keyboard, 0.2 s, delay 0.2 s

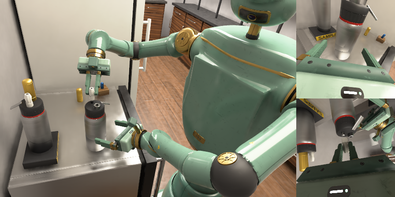R -157 406 625, 4 63 -78, 100 0 5, 19. L -90 550 579, -85 26 45, 47 0 88, 110. Base. Camera 657, 6 55 83, 99 -11 0

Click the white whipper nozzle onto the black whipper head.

R> a1 f5 w2 x19
